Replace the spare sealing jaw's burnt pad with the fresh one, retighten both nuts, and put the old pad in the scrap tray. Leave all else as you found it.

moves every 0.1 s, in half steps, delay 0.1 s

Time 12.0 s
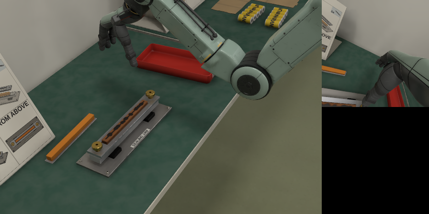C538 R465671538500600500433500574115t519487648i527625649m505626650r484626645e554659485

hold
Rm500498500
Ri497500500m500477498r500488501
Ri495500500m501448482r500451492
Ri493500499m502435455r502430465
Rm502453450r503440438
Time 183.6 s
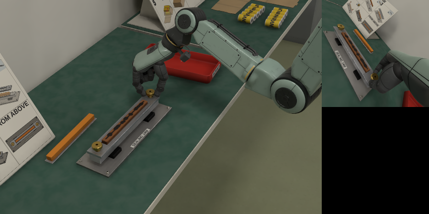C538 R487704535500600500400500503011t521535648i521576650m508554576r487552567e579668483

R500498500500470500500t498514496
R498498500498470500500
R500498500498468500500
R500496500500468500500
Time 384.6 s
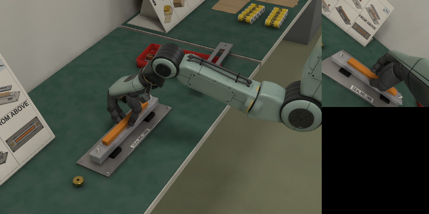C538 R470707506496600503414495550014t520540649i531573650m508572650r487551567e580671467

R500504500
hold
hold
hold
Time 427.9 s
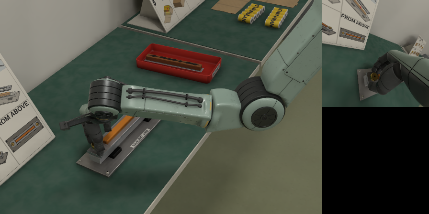C538 R452704477501600500458500591039t519528649i531584650m509589651r487549580e555661457

R502500500500448500500m499496499
R500498500500448502500
R500500500500448502500
R500500502500450500500m500499500
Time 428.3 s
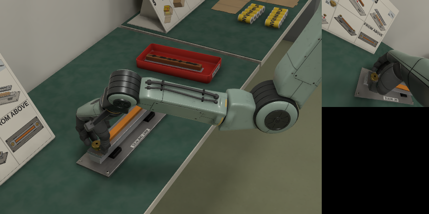C538 R452704477500600501426499567038t519528649i531584650m508586650r487549580e563665460

R500500502498450500500
R502502500498448500500
R500502502498448502500
R500500502500450502500m500499500
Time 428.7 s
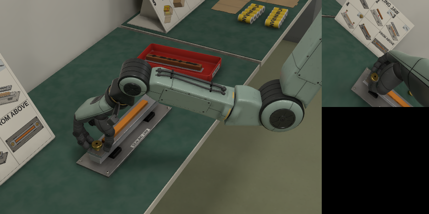C538 R452704477500600501406500533038t519528649i531585650m508585650r487549580e566666464

R500500502500450500500
R500500500498450500500i500499500
R500500500498448500500t500501500
R500500502500450500500
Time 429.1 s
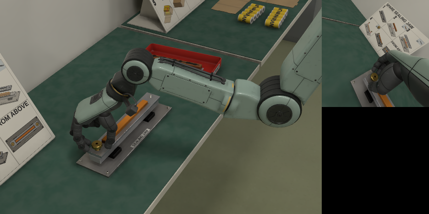C538 R452704477500600501400500495037t519528649i531584650m508584650r487549580e564665468

R500502504500458500500
R500502502498466500500
R502500500498474498500
R500500500498484500500
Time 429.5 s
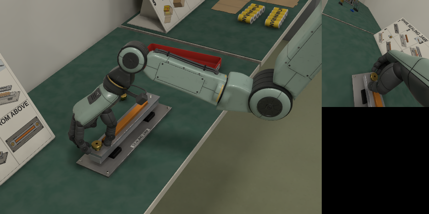C538 R452705477500600500407500464036t520529649i531584650m508584650r487549580e560663471

R500500500500492500500
hold
hold
Ri500499500m500499500
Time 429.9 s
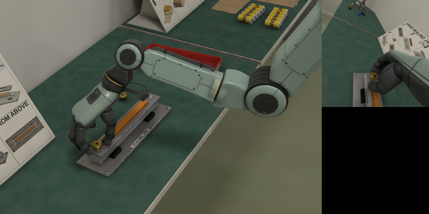C538 R452704477500600501409500459035t520529649i531583650m508583650r487549580e559663472

Rt500502499i500497499
R500500498t499500500i500498500
Rt500503500i500496500m500496500
Rt500506500i500493500m500493500
Rt500510500i500494500m500490500
Rt500506500i500494500m500495500
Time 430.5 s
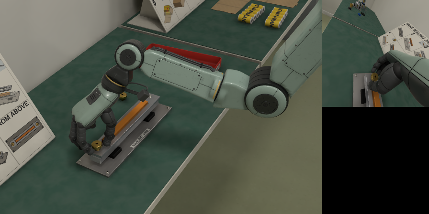C538 R452704477500600501409500459025t520533648i531577650m508578650r487549580e559663472

Rt500499500i500498500
Rt501503499i499498499m500498498r500500499
Rt501508498i499496499m500496498r500500496
Rt501511497i499495498m500495497
R500500500498504500500m500495498r500500496
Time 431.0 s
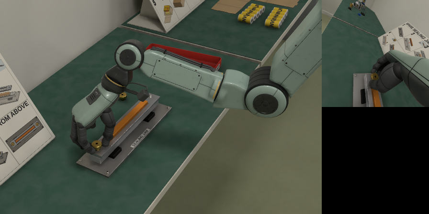C538 R452705477500600501409500459021t520535649i531574650m508575650r487549577e559663472

R500500500498508500500t501511497i499494498m500494498r500500497
R500498500500512500500r500500497
R500498500502516500500r500500497
R500498500500520500500r500501497
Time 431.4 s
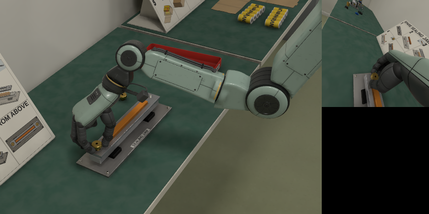C538 R452705477500600500406500466020t519536648i531574650m508575650r487549573e561663471

R500500500500524500500
R500500500500528500500r500501497
R500500500500530500500
R500500500500530500500
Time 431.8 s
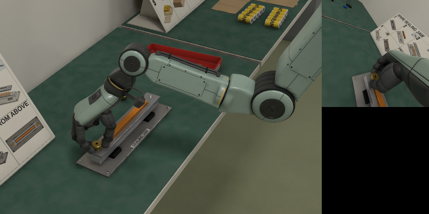C538 R452705477500600500401500485020t519536648i531574650m508575650r487550570e564665468

R500500500502530500500r500501498
R500500500502532500500
R500500500500532500500
R500500500500530500500
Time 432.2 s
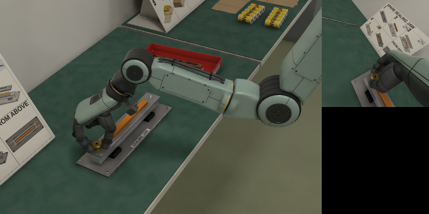C538 R452705477500600500400500509020t519536648i531574650m508575650r487551567e566666466

R500498500502530500500
R500498500502532500500
R500500500500532500500
R500500500500530500500
